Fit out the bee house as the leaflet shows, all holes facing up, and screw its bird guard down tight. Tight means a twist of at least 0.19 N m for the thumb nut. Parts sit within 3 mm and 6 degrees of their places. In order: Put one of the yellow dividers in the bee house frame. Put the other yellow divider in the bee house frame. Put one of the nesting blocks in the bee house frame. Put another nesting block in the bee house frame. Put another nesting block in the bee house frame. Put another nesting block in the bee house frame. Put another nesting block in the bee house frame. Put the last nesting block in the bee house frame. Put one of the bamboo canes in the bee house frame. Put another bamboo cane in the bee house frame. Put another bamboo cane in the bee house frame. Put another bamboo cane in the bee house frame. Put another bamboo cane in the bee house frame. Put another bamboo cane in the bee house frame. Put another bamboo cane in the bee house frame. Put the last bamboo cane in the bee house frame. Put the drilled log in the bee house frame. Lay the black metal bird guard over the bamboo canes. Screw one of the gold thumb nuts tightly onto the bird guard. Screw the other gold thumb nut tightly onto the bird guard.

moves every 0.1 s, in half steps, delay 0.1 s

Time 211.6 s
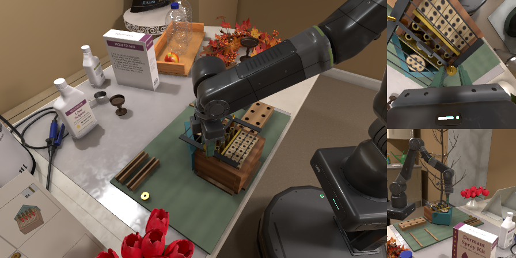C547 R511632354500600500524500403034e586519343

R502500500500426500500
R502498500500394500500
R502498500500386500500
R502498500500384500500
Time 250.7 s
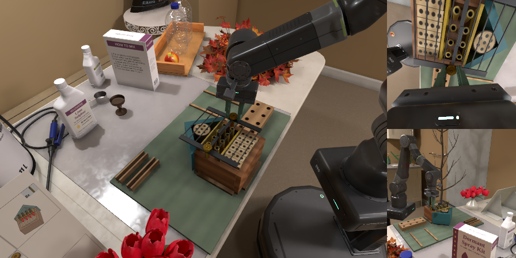C547 R532632385500600500409500541025e597514355

R502498498500612500500
R502498498500612500500
R502498500500612500500
R500498500500612500500
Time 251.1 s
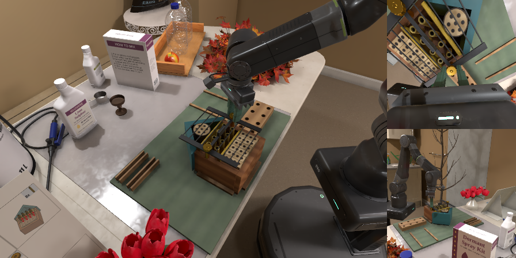C547 R533632385500600500471500596025e597514355

R500498500500612500500
R500498500500612500500
R500498500500612500500
R500498500500612500500
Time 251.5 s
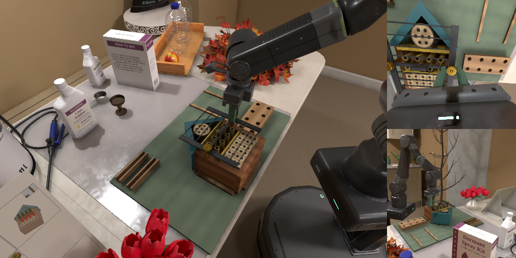C547 R533632385500600500552500585025e597514355

R500498498500612500500
R500498498500612500500
R502498500500612500500
R502498500500612500500
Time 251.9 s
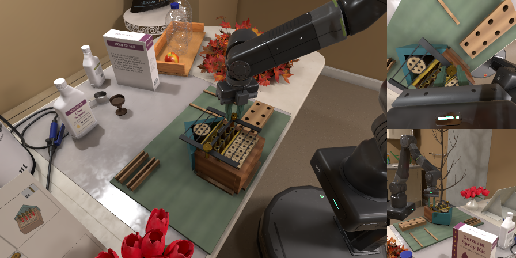C547 R532632385500600500598500517025e597514355

R502498500500612500500
R502498500500612500500
R502498500500612500500
R502498500500612500500
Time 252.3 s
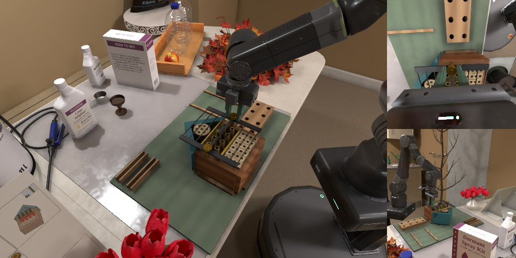C547 R532632385500600500578500438025e597514355

R502498498500612500500
R502498498500604500500
R502498500500566500500
hold
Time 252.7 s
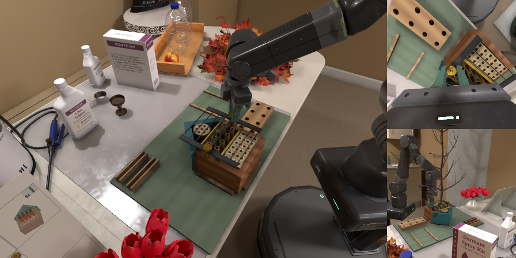C547 R532632385500600500507500400025e597514355

hold
hold
R502498500500500500514
R502498500500500500509
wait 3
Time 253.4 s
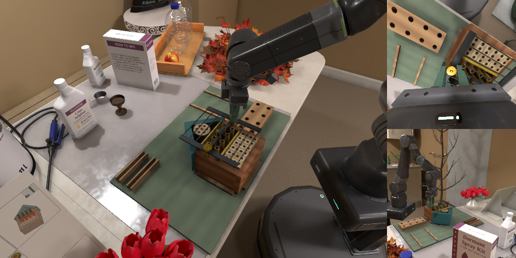C547 R532632385500600500497500400025e597514355

hold
R500498498500474500500
R500500498500428500500
R502500498500396500500
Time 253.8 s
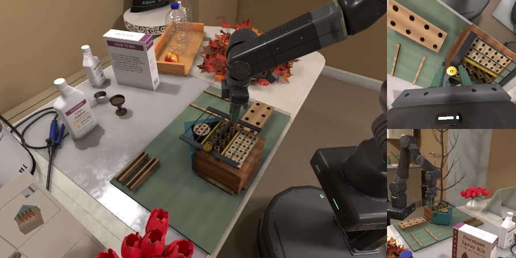C547 R532632385500600500505500400034e597514355

R502500498500384500500
R502498500500384500500
R502498500500384500500
R502498500500384500500
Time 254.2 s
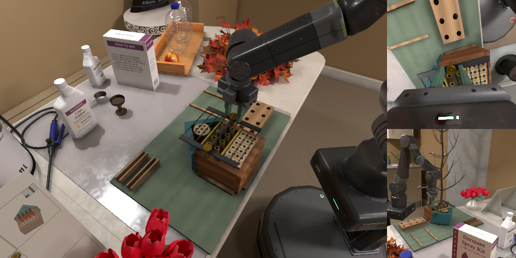C547 R532632385500600500577500436034e597514355

R502500498500384500500
R500500498500384500500
R500498500500384500500
R502498500500384500500
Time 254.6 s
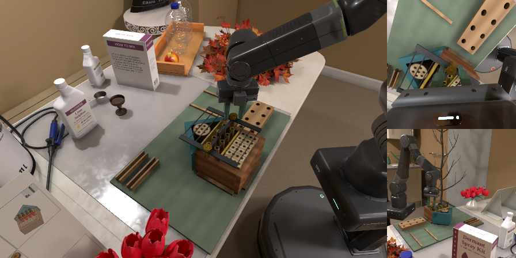C547 R532632385500600500596500529034e597514355

R502500500500384500500
R502500500500384500500
R502498500500384500500
R502498500500384500500
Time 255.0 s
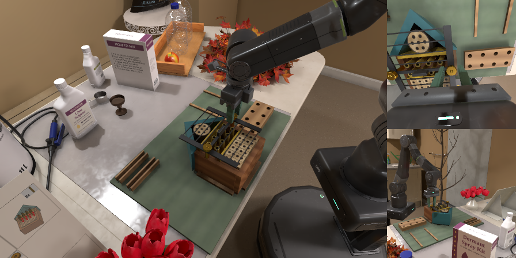C547 R532632385500600500549500587034e597514355

R500498498500384500500
R500498498500384500500
R502500498500384500500
R502500500500410500466
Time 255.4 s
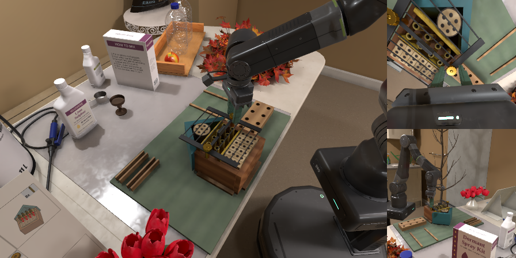C547 R532632385500600500454500589034e597514355

R502498500500456500500
R502498500
hold
hold
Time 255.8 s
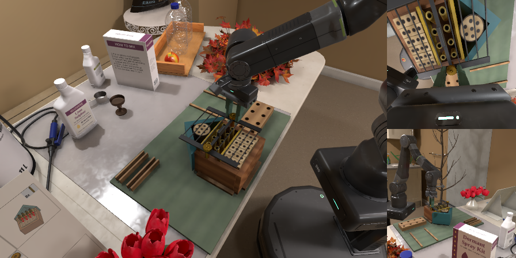C547 R532632385500600500429500571025e597514355

hold
R502500500500526502500
R502500500500572502500
R502500500502602500500
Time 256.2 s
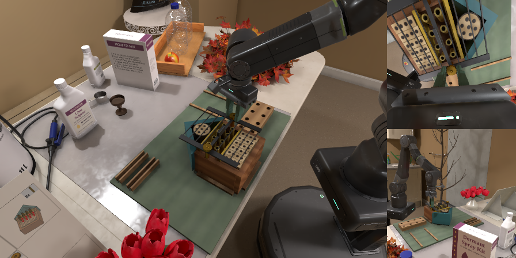C547 R532632385500600500441500581025e597514355

R502500498500610498500
R502498498500612500500
R502498500500614500500
R502498500500614500500
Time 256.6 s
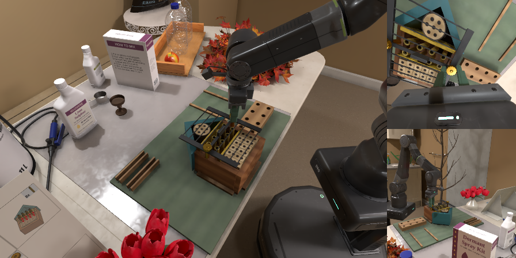C547 R532632385500600500531500595025e597514355

R502498498500612500500
R502498498500612500500
R502498500500614500500
R502498500500614500500
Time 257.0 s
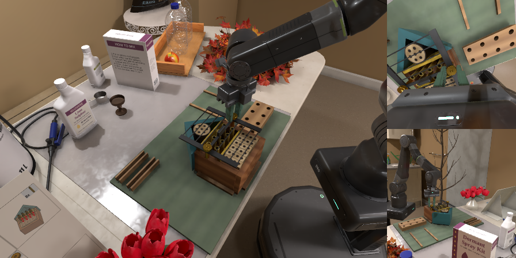C547 R532632385500600500587500549025e597514355

R502498498500614500500
R502498498500614500500
R502498500500612500500
R500498500500594500500
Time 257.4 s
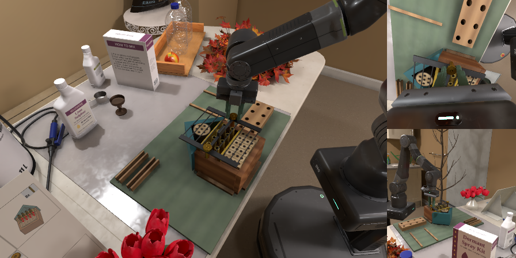C547 R532632385500600500594500467024e597514355

R502498500500564500500
R500498498500538500500
R500498500500526500500
R502498500502520500500
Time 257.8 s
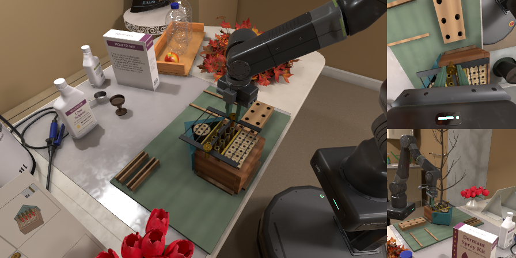C547 R532632385500600500572499430025e597514355

R502500500502516500500
R502500500500512500500
R502500500500508500500
R500500500500504502500
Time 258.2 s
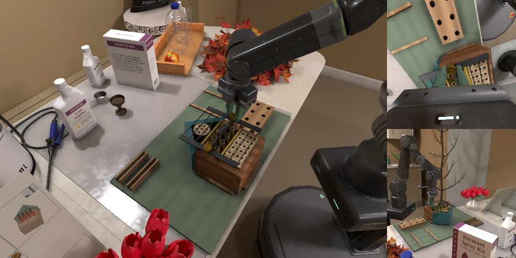C547 R532632385501600500563500423025e597514355

hold
hold
R500500498500542500500
R500500498500580500500
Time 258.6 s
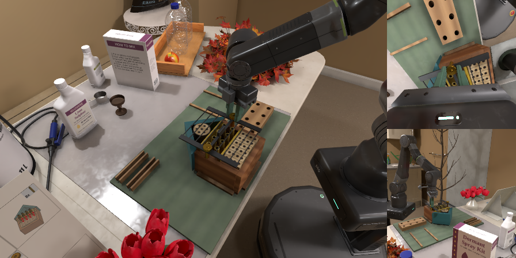C547 R532632385500600500559500420025e597514355

R502500500500582500500
R504500500500570500500
R502500500500548500500
R502500498500526500500
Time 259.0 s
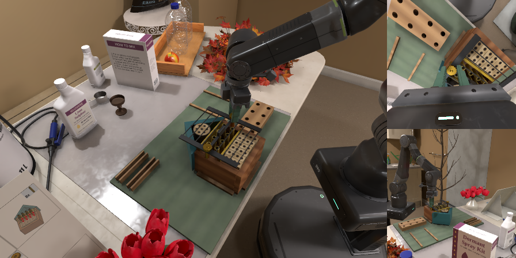C547 R532632385500600500508500400026e597514355

hold
hold
R502500498500502500515
hold
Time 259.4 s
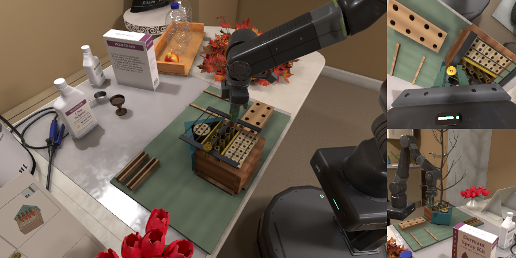C547 R532632385500600500500500400025e597514355

R502500498500500500500
hold
hold
R500498500
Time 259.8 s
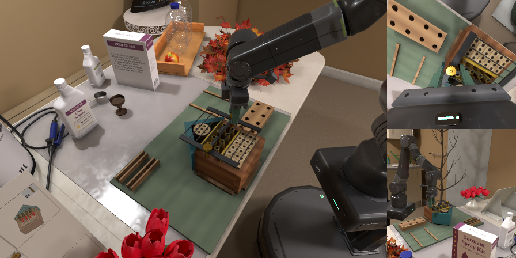C547 R533632385500600500500500400040e597514355

R500496500
R502486500
R502472500
R502446502
R506424506
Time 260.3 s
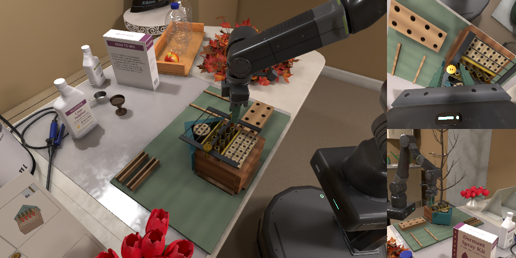C547 R532627385500600500500500400040e601513354

R517410525
R530410543500500500520
R538426553
R538446553
